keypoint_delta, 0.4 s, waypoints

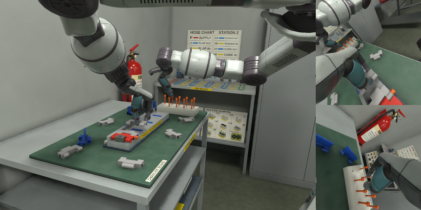R 73 293 1406, 41 90 13, -31 0 95, 9, tips 21 37 153, 23 79 155, 8 54 93. L -60 325 983, 0 100 1, -70 1 -71, 10, tips 21 -36 153, 24 -77 155, 9 -55 82. Base. Camera 424, 0 25 97, 100 -2 0

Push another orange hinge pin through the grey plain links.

R498521500499499504502499496t500504500i500498500m500500500 L501514502505499506491499493t501496499i501504499m500500501 B500500500
